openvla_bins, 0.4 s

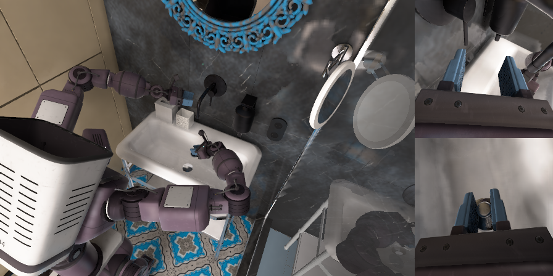R -70 66 1287, -74 3 67, 54 -58 62, 21. L -88 -202 1214, 96 18 21, 1 73 -69, 50. Camera 1866, 7 -69 -72

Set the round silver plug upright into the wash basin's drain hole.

107 156 147 143 83 107 0 128 128 128 128 128 128 136
